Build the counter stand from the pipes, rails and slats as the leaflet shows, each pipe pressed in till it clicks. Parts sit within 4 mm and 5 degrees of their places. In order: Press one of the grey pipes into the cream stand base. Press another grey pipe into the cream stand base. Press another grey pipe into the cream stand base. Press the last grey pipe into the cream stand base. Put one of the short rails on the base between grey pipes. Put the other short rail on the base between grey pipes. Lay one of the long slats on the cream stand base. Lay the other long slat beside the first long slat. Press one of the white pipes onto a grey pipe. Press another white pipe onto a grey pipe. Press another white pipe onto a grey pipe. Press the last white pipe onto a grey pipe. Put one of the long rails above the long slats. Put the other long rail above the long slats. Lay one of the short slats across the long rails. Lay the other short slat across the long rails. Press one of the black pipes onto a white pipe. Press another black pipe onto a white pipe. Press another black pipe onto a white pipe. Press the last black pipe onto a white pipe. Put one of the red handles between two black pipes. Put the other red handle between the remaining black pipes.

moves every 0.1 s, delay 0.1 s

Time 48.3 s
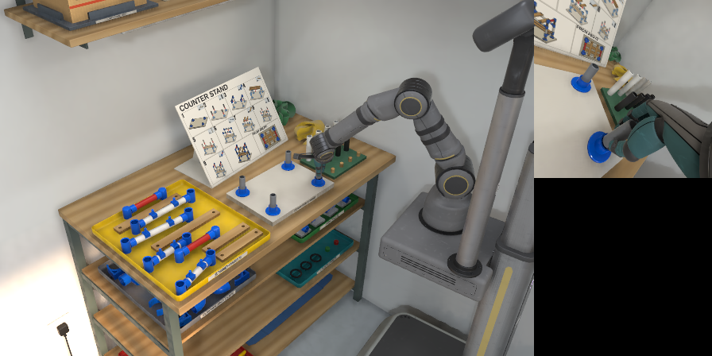C535 R545759633499599511522490597011t513526604i518551605m504547604e598664579

R500506501
R500507500
R500508500
R500499501
hold
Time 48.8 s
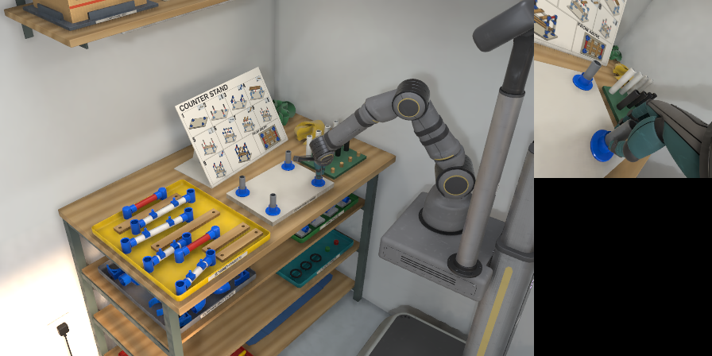C535 R545761633499599511522489597011t513526604i518551606m504547604e597665579

hold
hold
hold
R500499500
hold
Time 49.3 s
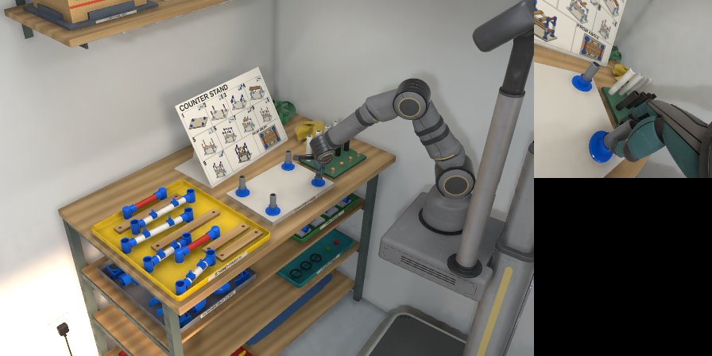C535 R545760633499599511522490597011t513526604i518551606m504547604e597665579

R500500499
R500501499
R501503500
R501504500
R501505500
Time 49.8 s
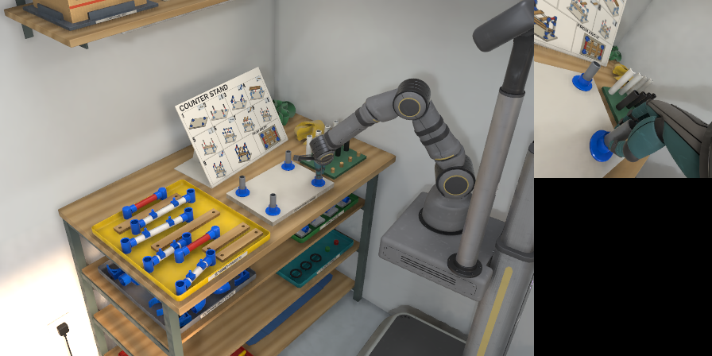C535 R546760633499599511522489597011t513526604i518551606m504547604e597665579

R500504500
hold
hold
hold
Rt501511497m500498500
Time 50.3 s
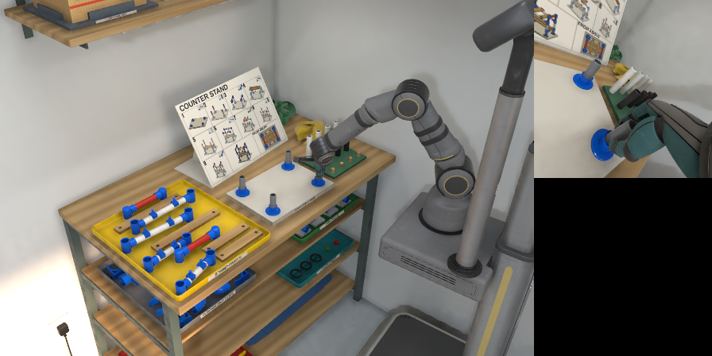C535 R546761633499599511522489597011t513526604i518552606m504547604e596665579

Rt500505499i500495499m500499500
R500499499t500499500i500501500m500500499
Rm500501499
R500498500t500498500i500501500m500502500
R500496501497500500500t500498500i500502500m500502500
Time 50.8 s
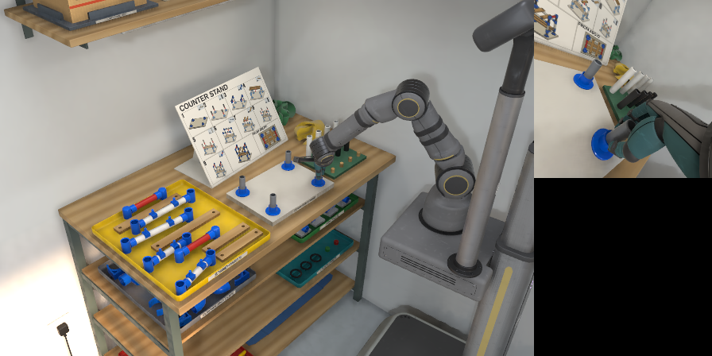C535 R545761633499599511522490597015t513524604i518554606m504549604e597665579

R499494502494500499500t500496500i500503500m500503500
R499492502492500499500t500494500i500508499m500509500
R499492503491500499500t500496500i500506499m500509501
R499494502493500500500i500503499
Rt500499500
